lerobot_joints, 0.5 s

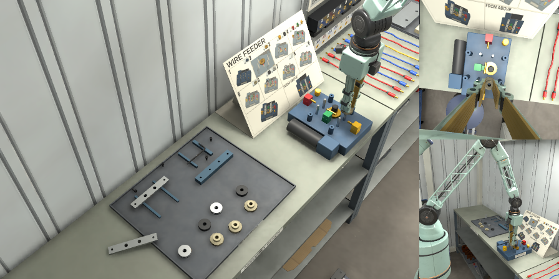R joints 22 36 124 0 20 -21, 609 -234 911, 0 0 -100, -1 -100 0, 22. Torso joints 146. Base. Camera 122 929 2099, 46 -46 -76, -73 -69 -3
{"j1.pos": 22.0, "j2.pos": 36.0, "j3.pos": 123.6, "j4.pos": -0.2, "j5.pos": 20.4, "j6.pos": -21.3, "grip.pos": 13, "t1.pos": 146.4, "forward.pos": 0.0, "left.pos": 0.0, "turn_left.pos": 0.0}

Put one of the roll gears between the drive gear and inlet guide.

{"j1.pos": 22.1, "j2.pos": 38.3, "j3.pos": 124.1, "j4.pos": 0.6, "j5.pos": 17.4, "j6.pos": -22.1, "grip.pos": 0, "t1.pos": 146.3, "forward.pos": -0.1, "left.pos": 0.1, "turn_left.pos": 0.0}
